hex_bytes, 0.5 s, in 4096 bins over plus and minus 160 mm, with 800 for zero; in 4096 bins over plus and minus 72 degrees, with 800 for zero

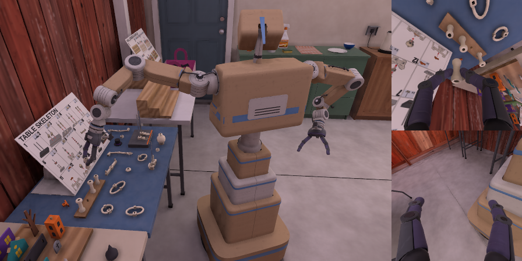R 629 827 1124, -36 51 -78, -80 26 54, 126, tips 0 -74 146, 0 74 147. L -484 709 893, -35 89 -29, 65 0 -76, 9, tips 0 13 145, 0 -13 146. Base. Camera 881, 0 53 85, 100 1 0

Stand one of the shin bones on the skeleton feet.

7FD8037FA800800800000800800800800800800BC84A34E894A7E9A7EFFF800800800800800800800800800
